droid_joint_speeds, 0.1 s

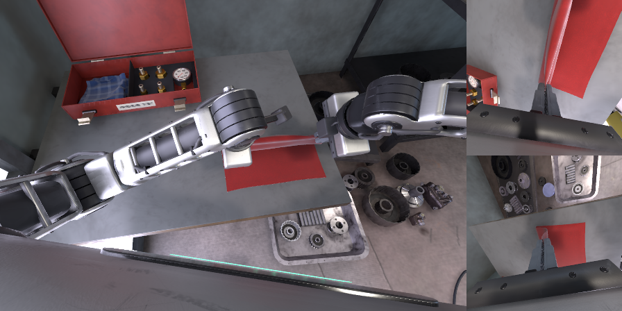R joints 79 49 -105 120 -129 63 -23, 423 -147 74, 37 12 -92, -89 -25 -39, 2. L joints 31 14 -59 117 13 -115 -12, 373 50 72, 37 11 -92, -89 -25 -39, 3. Torso joints 460. Base. Head 8 60. Camera 106 9 496, 50 7 -87, 14 -99 0

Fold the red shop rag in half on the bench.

[-0.27, 0.13, -0.09, 0.22, -0.64, -0.07, 0.32, 1.00, -0.15, 0.05, -0.33, 0.07, -0.39, 0.12, 0.19, 1.00, 0.000, 0.000, 0.000, 0.00, 0.00, 0.00]
